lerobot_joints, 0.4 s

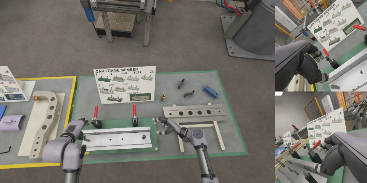R joints -11 12 93 85 -58 -20, 373 -118 180, -13 88 -46, 98 20 9, 40, tips 15 19 124, 23 74 125, 5 74 125, -11 40 66, -27 38 59. L joints -24 4 132 2 -71 3, 341 281 262, 0 0 -100, -100 0 0, 44, tips 15 -17 124, 23 -76 125, 5 -76 125, -11 -40 66, -27 -37 59. Torso joints 713. Base. Head 0 64. Camera 222 0 985, 44 0 -90, 0 -100 0
{"right_j1.pos": -10.9, "right_j2.pos": 11.9, "right_j3.pos": 93.0, "right_j4.pos": 84.9, "right_j5.pos": -58.1, "right_j6.pos": -19.6, "right_grip.pos": 42, "right_thumb_x.pos": 14.7, "right_thumb_y.pos": 19.2, "right_thumb_z.pos": 123.9, "right_index_x.pos": 23.0, "right_index_y.pos": 74.4, "right_index_z.pos": 125.0, "right_middle_x.pos": 5.0, "right_middle_y.pos": 74.3, "right_middle_z.pos": 125.0, "right_ring_x.pos": -11.3, "right_ring_y.pos": 39.7, "right_ring_z.pos": 66.0, "right_little_x.pos": -27.1, "right_little_y.pos": 37.6, "right_little_z.pos": 59.2, "left_j1.pos": -23.5, "left_j2.pos": 4.1, "left_j3.pos": 131.6, "left_j4.pos": 2.4, "left_j5.pos": -70.9, "left_j6.pos": 2.8, "left_grip.pos": 45, "left_thumb_x.pos": 14.7, "left_thumb_y.pos": -17.4, "left_thumb_z.pos": 124.4, "left_index_x.pos": 23.1, "left_index_y.pos": -76.3, "left_index_z.pos": 125.5, "left_middle_x.pos": 5.0, "left_middle_y.pos": -75.9, "left_middle_z.pos": 125.0, "left_ring_x.pos": -11.3, "left_ring_y.pos": -40.2, "left_ring_z.pos": 65.8, "left_little_x.pos": -27.0, "left_little_y.pos": -37.4, "left_little_z.pos": 59.4, "t1.pos": 712.9, "forward.pos": 0.0, "left.pos": 0.0, "turn_left.pos": 0.0, "pan.pos": -0.1, "tilt.pos": 63.9}

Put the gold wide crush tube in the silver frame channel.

{"right_j1.pos": -6.7, "right_j2.pos": 9.5, "right_j3.pos": 96.5, "right_j4.pos": 65.4, "right_j5.pos": -61.6, "right_j6.pos": -18.1, "right_grip.pos": 41, "right_thumb_x.pos": 14.8, "right_thumb_y.pos": 19.7, "right_thumb_z.pos": 123.9, "right_index_x.pos": 23.1, "right_index_y.pos": 73.8, "right_index_z.pos": 125.0, "right_middle_x.pos": 5.0, "right_middle_y.pos": 74.3, "right_middle_z.pos": 125.0, "right_ring_x.pos": -11.4, "right_ring_y.pos": 39.7, "right_ring_z.pos": 66.1, "right_little_x.pos": -27.1, "right_little_y.pos": 37.8, "right_little_z.pos": 59.3, "left_j1.pos": -23.5, "left_j2.pos": 4.1, "left_j3.pos": 131.6, "left_j4.pos": 2.4, "left_j5.pos": -70.9, "left_j6.pos": 2.8, "left_grip.pos": 46, "left_thumb_x.pos": 14.8, "left_thumb_y.pos": -17.1, "left_thumb_z.pos": 124.7, "left_index_x.pos": 23.1, "left_index_y.pos": -76.3, "left_index_z.pos": 125.5, "left_middle_x.pos": 5.0, "left_middle_y.pos": -75.7, "left_middle_z.pos": 124.9, "left_ring_x.pos": -11.4, "left_ring_y.pos": -40.2, "left_ring_z.pos": 65.9, "left_little_x.pos": -27.3, "left_little_y.pos": -37.6, "left_little_z.pos": 59.2, "t1.pos": 712.9, "forward.pos": 0.2, "left.pos": 0.0, "turn_left.pos": 0.0, "pan.pos": 0.1, "tilt.pos": 64.0}
